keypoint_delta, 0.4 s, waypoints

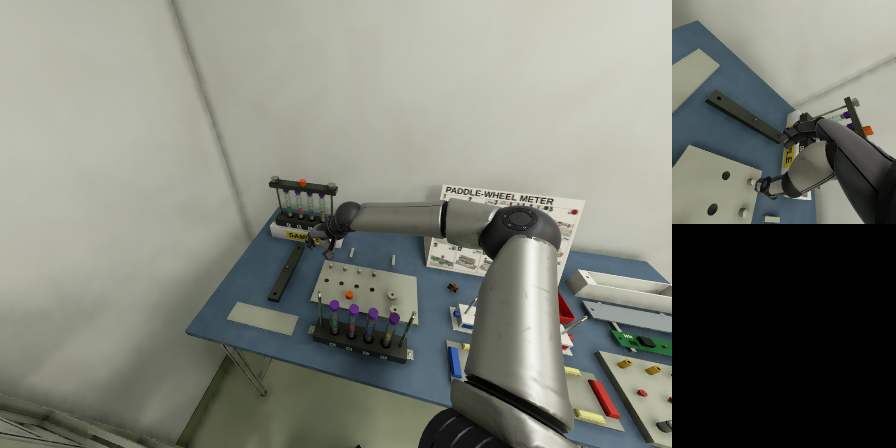R -45 487 458, 5 100 7, -80 -1 60, 54, tips 13 6 105, 20 73 105, 5 72 105, -9 34 56. Base. Head -24 40. Camera 1508, 0 64 77, 100 0 0

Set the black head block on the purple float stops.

R376612556513500528479501479t500500500i500500500m500500500r500500500 B500500500
